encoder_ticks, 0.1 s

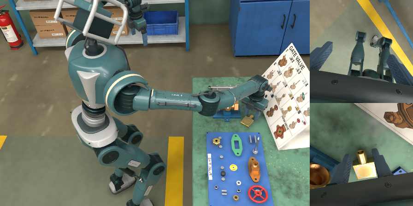R joints 78 38 -92 43 -90 80 -10, 584 -398 14, -5 -1 -100, 27 -96 0, 42. L joints 110 48 -78 126 -63 103 -98, 314 161 287, 0 0 -100, 0 -100 0, 110. Torso joints 373. Base. Camera -250 -1054 1196, 31 62 -72, 84 -53 -9
2939,2479,1007,2540,1020,2962,1932,42,3300,2594,1156,3481,1330,3217,938,110,373,0,0,2048

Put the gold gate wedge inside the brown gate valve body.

2931,2476,1006,2536,1018,2953,1931,42,3300,2594,1156,3481,1330,3217,938,110,373,0,0,2048
